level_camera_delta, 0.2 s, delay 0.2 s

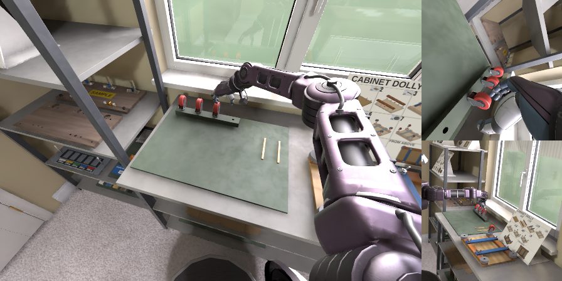R 55 436 595, 12 92 36, -96 1 29, 50, tips 13 8 104, 18 70 105, 4 71 105, -10 71 102, -23 73 91. Base. Head -15 49. Camera 563, 0 76 66, 100 0 0

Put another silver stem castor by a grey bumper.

R479502514503497499501t500500500i500499500r500500500l500500500 B500500500 E501500
